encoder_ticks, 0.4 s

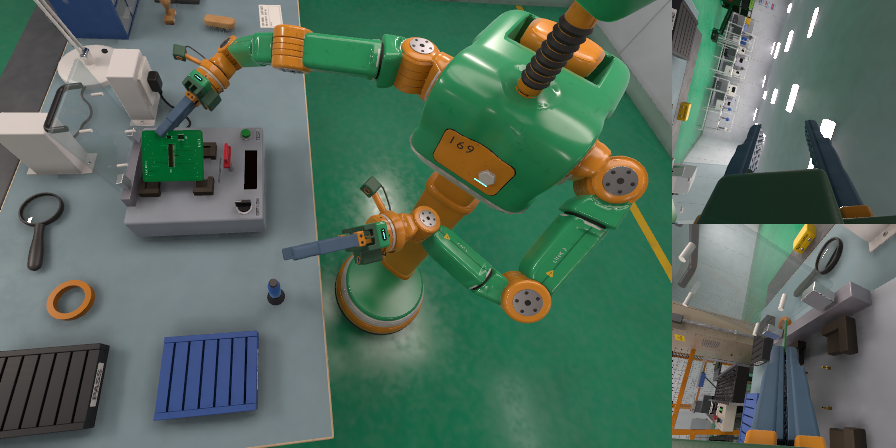R joints 92 54 133 53 129 87 -51, 405 -541 149, 95 3 -30, -28 -29 -91, 0. L joints 52 10 -82 106 -44 -59 -160, 457 -120 262, 85 -49 19, 6 45 89, 40. Torso joints 874. Camera 593 7 719, -41 -22 -88, -63 77 10
3099,2659,3560,2655,3516,3037,1472,0,2637,2158,1113,3251,1552,1377,228,40,874

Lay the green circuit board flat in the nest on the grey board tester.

3082,2655,3581,2660,3523,3029,1459,0,2637,2158,1113,3251,1552,1377,228,40,874
